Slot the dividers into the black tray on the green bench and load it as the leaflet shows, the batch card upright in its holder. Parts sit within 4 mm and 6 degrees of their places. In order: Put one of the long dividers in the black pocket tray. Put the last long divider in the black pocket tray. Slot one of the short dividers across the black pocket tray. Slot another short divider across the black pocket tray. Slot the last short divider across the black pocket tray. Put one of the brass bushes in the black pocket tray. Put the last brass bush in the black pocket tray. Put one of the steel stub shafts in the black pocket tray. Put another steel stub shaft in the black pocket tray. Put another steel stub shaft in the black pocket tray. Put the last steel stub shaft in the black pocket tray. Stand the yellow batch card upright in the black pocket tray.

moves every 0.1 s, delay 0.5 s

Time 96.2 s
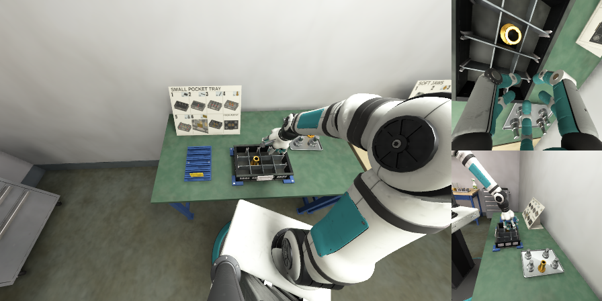C558 R566662361496596529551477583046t500469646i529491646m519525647r482525646l471490647e560531270

R547499525502503495500
R547499525502503495500
R546499525502503495500
R546499525502503495500
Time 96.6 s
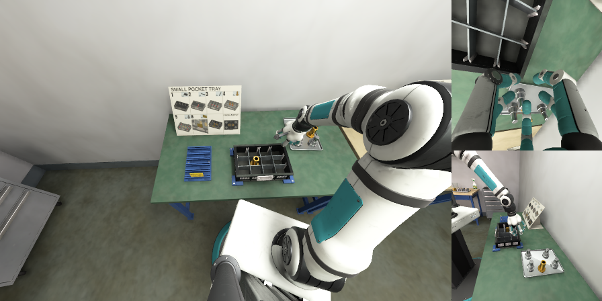C558 R587662373504595531553472580046t500469646i529491646m519525647r482525646l471490647e566535279

R546500525502503495500
R545502525502503495500
R541505523502503495500
R537507520502503496500
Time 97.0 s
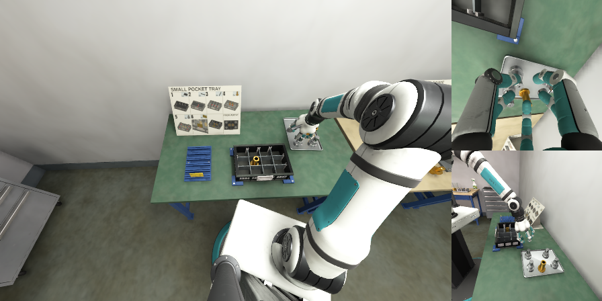C558 R608662385512594532554467577046t500469646i530491646m519525647r482525646l471490647e573541288

R528510515502502497500
R520512510501501497500
R511511506
R505509502501500499500
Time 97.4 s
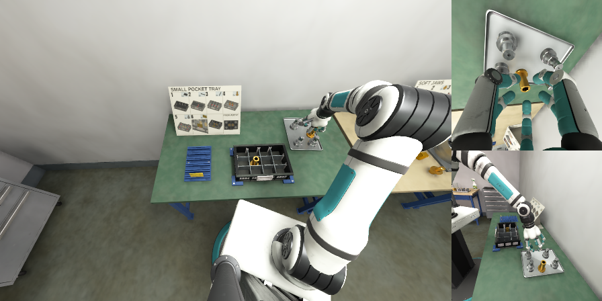C558 R628663396520592533555462574046t500469646i530491646m519525647r482525646l471490647e581550297

R502506500
R500503499
hold
hold
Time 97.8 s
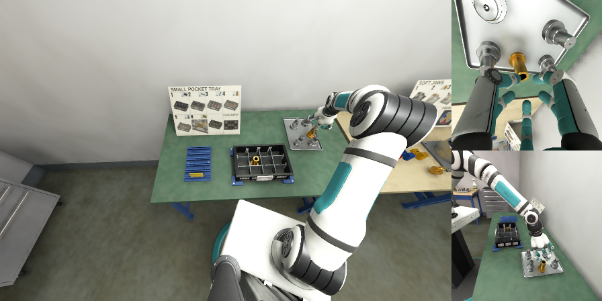C558 R641668404526591533556458572046t500469646i530491646m519525647r482525646l471490647e587559304

hold
hold
hold
R500504498
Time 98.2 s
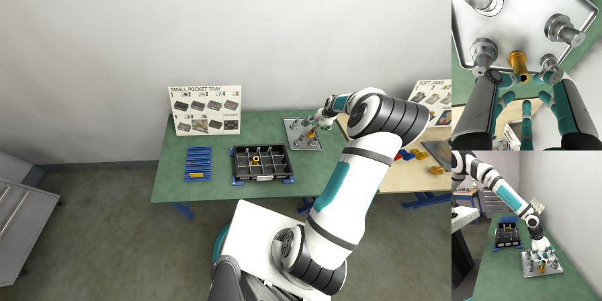C558 R642671404526590534555457571046t500469646i530491646m519525647r482525646l471490647e587560305

R500510498500501499500
R500514498
R500516499
R500515499
R500512499
R500508499
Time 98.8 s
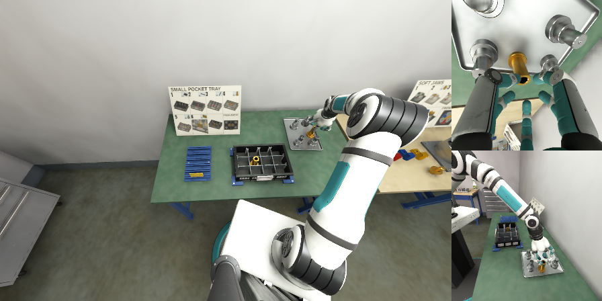C558 R642673404527590534556457571046t500469646i530491646m519525647r482525646l471490647e588561306

R500504499
hold
hold
hold
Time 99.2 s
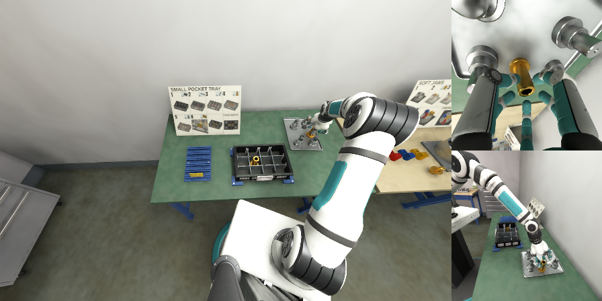C558 R642679404527590534556457571046t500469646i530491646m519525647r482525646l471490647e588564307

Rt500503500i497501500m497497500r502498500l503501500
Rt500506500i494502500m495494500r504495500l507503500
Rt500509500i491503500m494492500r506492500l509503500
Rt500510501i490503500m497495500r506491500l505502500
Rt500498500i495501500m496495500r503496500l505502500
Rt500502499i499500500m498497499r501498499l502501500
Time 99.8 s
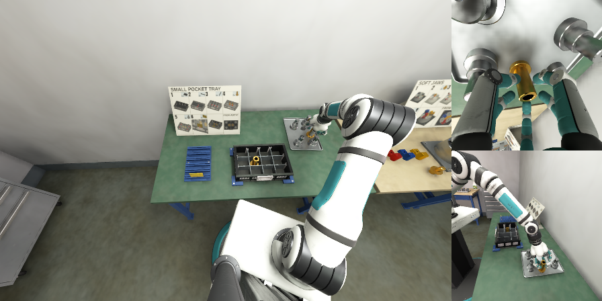C558 R642681404527590534556457571046t500469646i529491646m519525647r482525646l471490647e589565308

Rt500509495i491503495m492490494r507490494l510503495
Rt500517492i482506489m488483488r512484489l518506489
Rt500519490i477508485m484479484r515479485l524507485
R501499498501500500500i478507486r515480485
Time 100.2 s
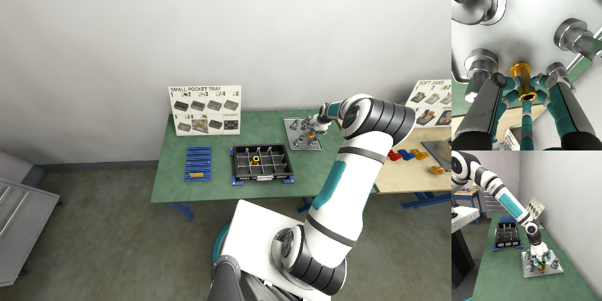C558 R642681404527590534556457571032t500476648i521493647m514520648r486519648l478493647e589565308

R501498499i479507487
hold
hold
R500499499
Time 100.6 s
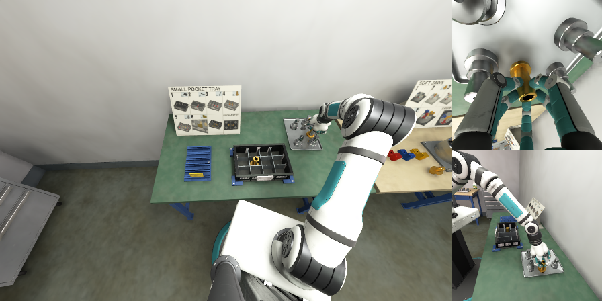C558 R642681404527590534556457571029t500477646i520494646m513517647r487518647l480494646e589565308

hold
R500493499500500500500
R500484499
R501469500499500501500m485482486l523506486
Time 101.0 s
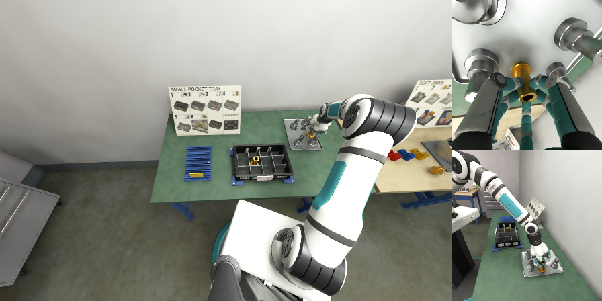C558 R642681404527590534556457571028t500477646i519494646m513517647r487517646l480494646e589565308

R500455499498500502500
R498448497498500502500
R493448494497500502500
R483457488497500503500
R469472479498501502500
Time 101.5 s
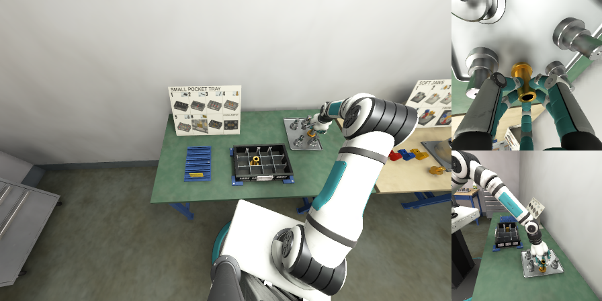C558 R642679404527590534556457571027t500477646i519493646m513516646r487517646l480494646e588564307

R460486473499502501500m484483487r515482487l524505486
R457494471499503501500
R457499470498503501500
R457500470498502501500
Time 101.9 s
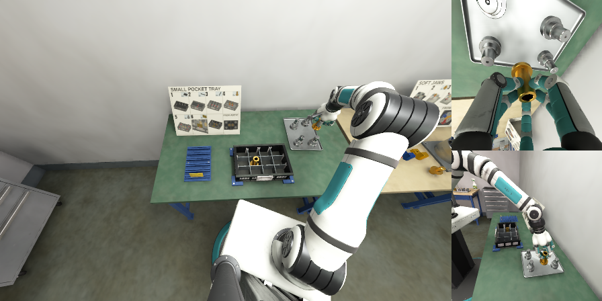C558 R641659403524592530557461572027t500477646i519493646m513516646r487517646l480493646e585556301

R457500470499502501500
R457500470499503502500
R457500470499503502500
R457499470499502501500
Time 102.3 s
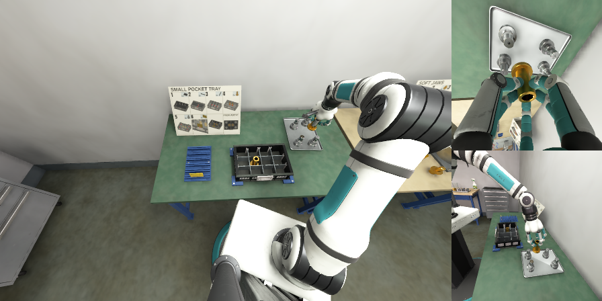C558 R625651393523593528560464572027t500477646i519493646m512517646r487517646l480493646e577545292

R457499470499502501500
R457500470499503501500r516483487l524506485
R457501470499503501500
R457501471498502502500
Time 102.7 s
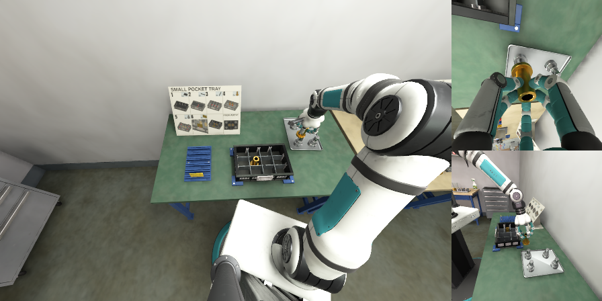C558 R606652380523594525563466570027t500477646i519493646m512517646r487516646l480493646e568537282

R460502472498502502500
R464504474499502501500
R470506478499502501500
R476507483
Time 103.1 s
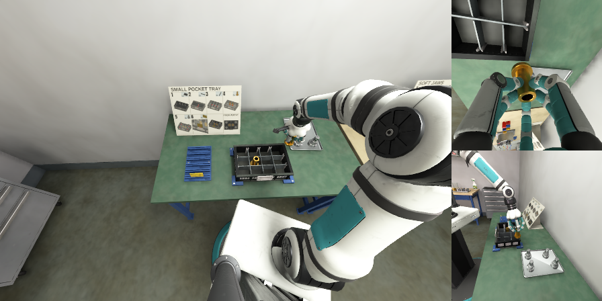C558 R587653367523594524566467568027t500477646i519493646m512517646r487517646l480493646e561532272

R484508488
R491508493
R496506496500501501500
R499503498
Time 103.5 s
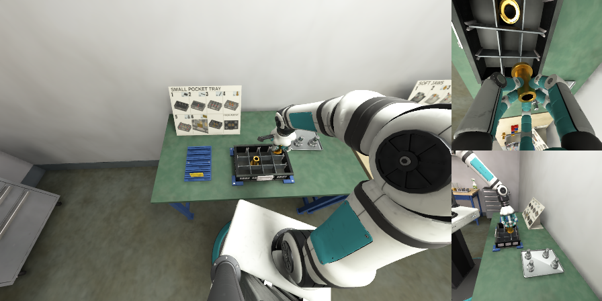C558 R567655354522595521569469566027t500477646i519493646m512517646r487517646l480493646e556529263

hold
R501499499
hold
hold
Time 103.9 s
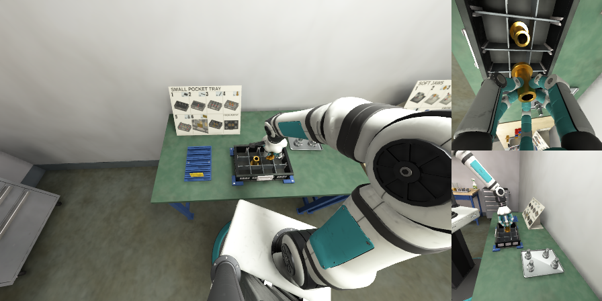C558 R561659350522595520570470565027t500477646i519493646m512517646r487517646l480493646e555529264

Ri479507487m484484488l525506484
hold
hold
hold
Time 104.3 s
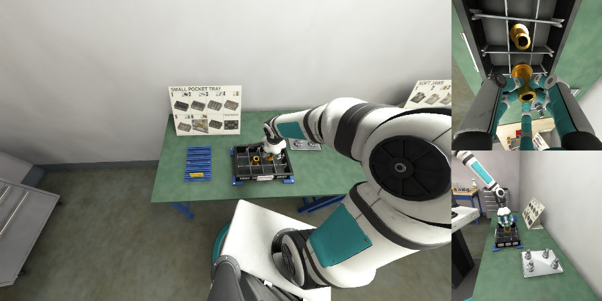C558 R561660350522596520570470565027t500477646i519493646m512517646r487517646l480493646e555529265

R500501498501499499500
R500505497501499498500
R500509497501500498500
R500511498
R501512499
R501513499
R501514499
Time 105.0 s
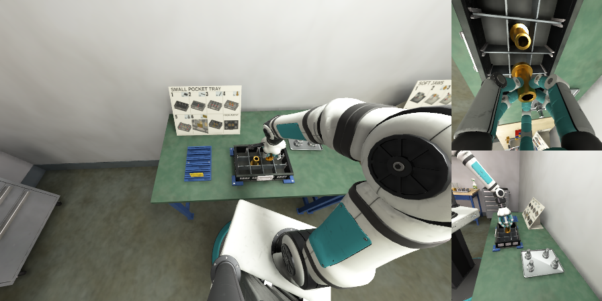C558 R561662350523595521569469565027t500477646i519493646m512517646r487517646l480493646e555530265

R500516498r517484487
R500517498
R500517498
R501515498
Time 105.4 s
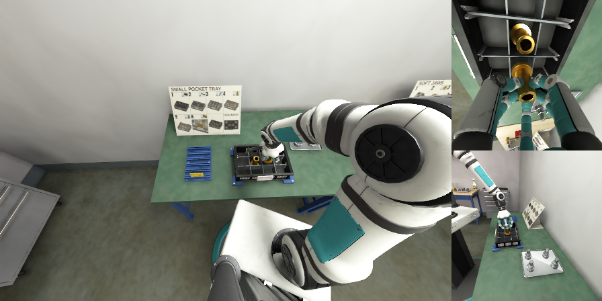C558 R561667350524595521569468565027t500477646i519493646m512517646r487517646l480493646e554531269

R500512498
R500508498
R500504499
hold
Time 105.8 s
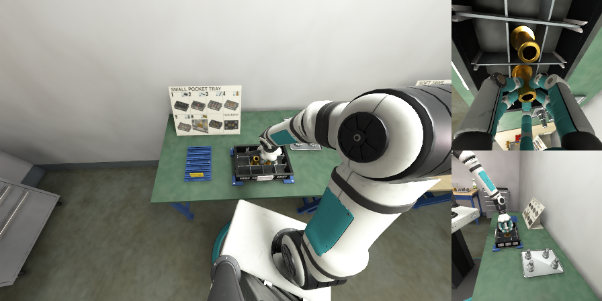C558 R561675350524595521569468565027t500477646i519493646m512517646r487517646l480493646e553533276

hold
R501501499t499513494i484505491m488487491r512487491l520504489
Rt500504498i494502497m496496497r504495497l507501496
R501500499t500499500i501500500m500501500r500501500l499500500
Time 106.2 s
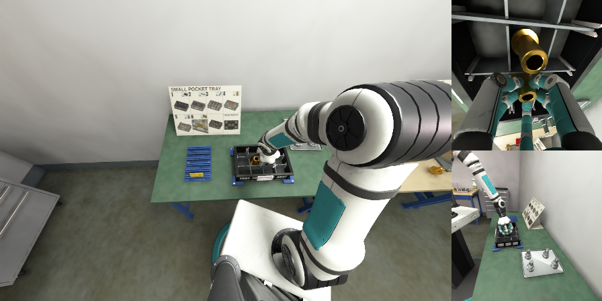C558 R561681349524595521569468565027t500477646i519493646m512517646r487517646l480493646e553536281

hold
R501499499m500501500r500501500
R501498499t500499500i501500500l500499500
R501497499t500497500i503499500m501502500r499502500l498499500
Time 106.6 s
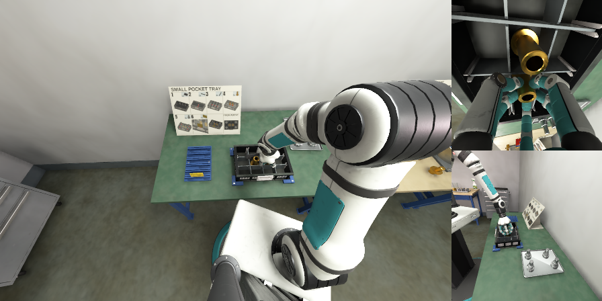C558 R561681350524595522569468565027t500477646i520493646m513517646r487517646l480493646e552536282

R501495499t500496499m502503499r498502499l497499499
R501487499m502502500
R501477499t500499500i502499500m502503500r499502500l497499500
R505466503t500501501i502499501r499502501
R512461509t500501501i502499500
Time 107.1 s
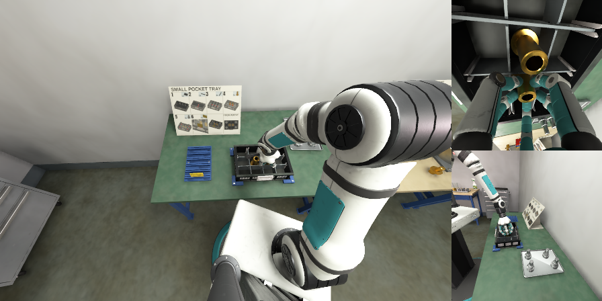C558 R561681350524595521569468565032t500475647i522493646m514519647r486519646l478493647e553536282

R523469520501499500500
R532481531503499500500i501500500
R537491536503499500500
R539497536503498500500
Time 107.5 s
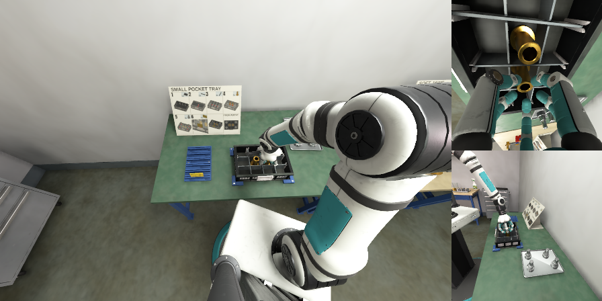C558 R561674350524595522569468565038t500472646i525492646m516522646r484521646l475492646e553534277

R539499536503498500500
R539499536503499500500
R539499535503499500500
R538499535503499500500
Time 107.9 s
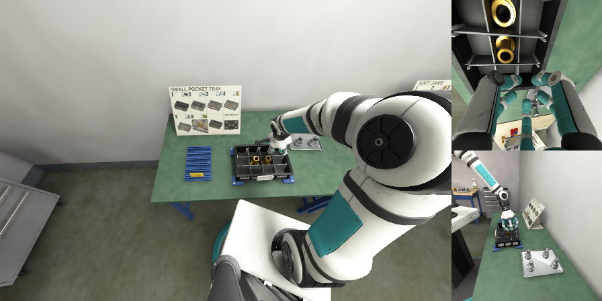C558 R572662361523594524568466565039t500472647i526491646m516523646r484522647l474491646e557532272

R538499535504499500500
R538499535504498500500
R539499535503498500500
R539499536503499500500
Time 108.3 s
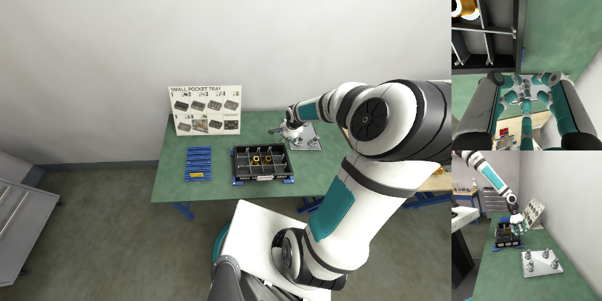C558 R589662377522593528567465565039t500472647i526491647m516523646r484522647l474491646e562536282

R538499536504499500500
R538499535504498499500
R538499535504498499500
R537501535503499500500
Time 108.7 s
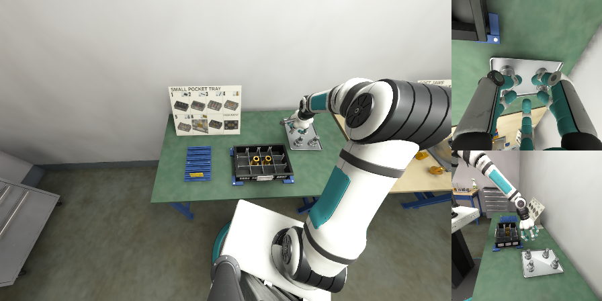C558 R605662394521592532566462565039t500472647i526491647m516523646r484522647l474491646e570543292

R535503532503499500500
R530506527503499500500
R524508521503499500500
R517510515
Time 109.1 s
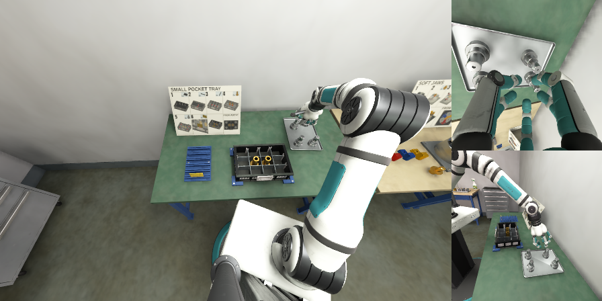C558 R622662410520591537564460565039t500472647i526491647m516523646r484522647l474491646e578553302

R511510509
R505508504
R501505500
R500503499
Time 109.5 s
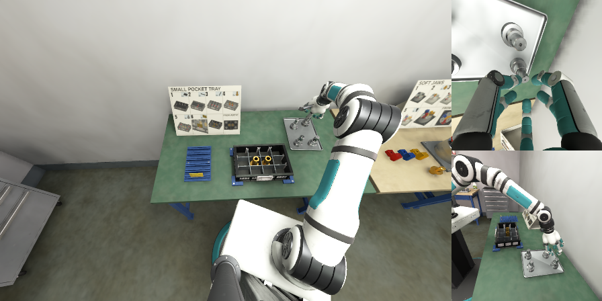C558 R637665425518590540563458565039t500472647i526491647m516523646r484522647l474491646e587571313

R500500499501500500500
R500499499
hold
hold
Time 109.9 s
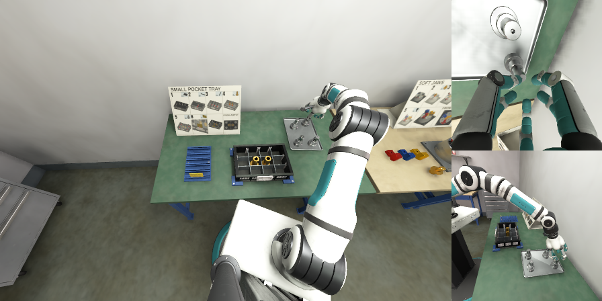C558 R640669428519589541563457565039t500472647i526491647m516523646r484522647l474491646e589576315

hold
R500505499
R500511499500499499500
R500515499
R500515499
R501515499
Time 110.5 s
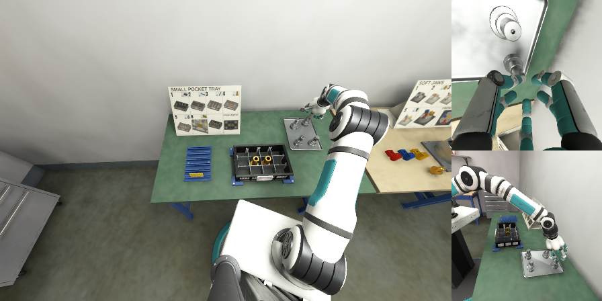C558 R640670428519589542563457564039t500472647i526491647m516523646r484522647l474491646e589576315

R501512499
R500508498
R500504498
hold
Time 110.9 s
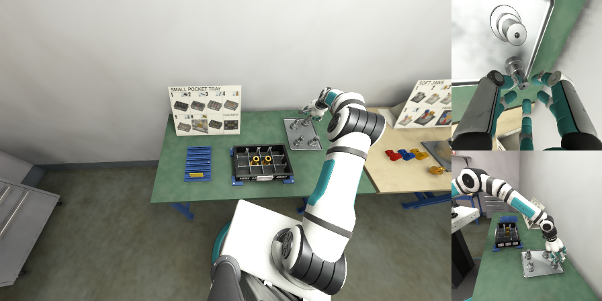C558 R640675428519589542562456565039t500472647i526491647m516523646r484522647l474491646e590578316

hold
hold
Rt500504500i497501500m498497500r502497500l502501500
Rt500507500i494502500m496495500r504495500l506502500
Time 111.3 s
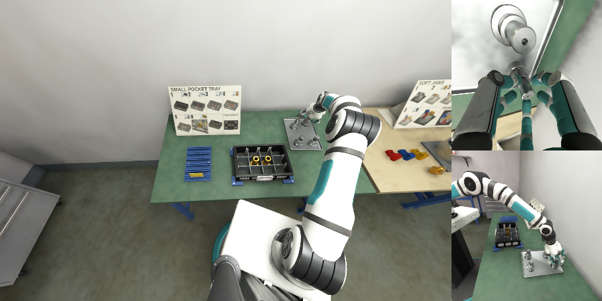C558 R640680428519589542562456565039t500472647i526491647m516523646r484522647l474491646e590581317

Rt500510500i491503500m494492500r506492500l509503500
Rt500506500i489504500m494491500r506491500l511503500
Rt500500499i495502500m497496500r503495500l505502500
Rt500499499i499500499m500500499r501499499
Rt500510496i491503494m494491494r506492494l508503495
Rt500517493i482506489m488484489r512485489l517506489
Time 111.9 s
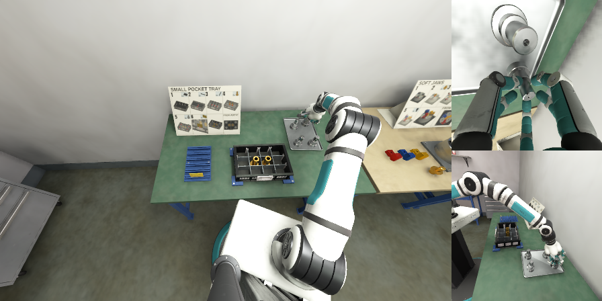C558 R640680428519589542562456565033t500476647i524492647m515521647r485520647l476492646e590581317

Rt500520489i476508484m484479484r515480484l523508484
Rt500518490l522507485
R501498500501500500500i477507485m485479484l522506486
hold
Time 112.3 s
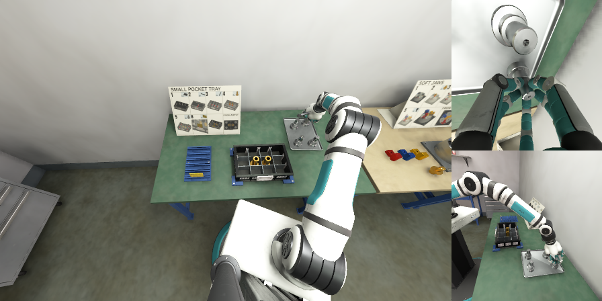C558 R640680428519589542562456565024t500478647i518494648m512517648r489515648l482494647e590581317

R500498499
hold
R500498499
hold
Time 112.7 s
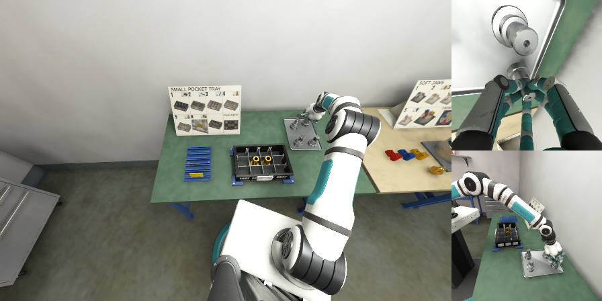C558 R640681428519589541562457565020t500482646i516495646m511516647r490514646l484495646e590582317

hold
R500497499
hold
hold
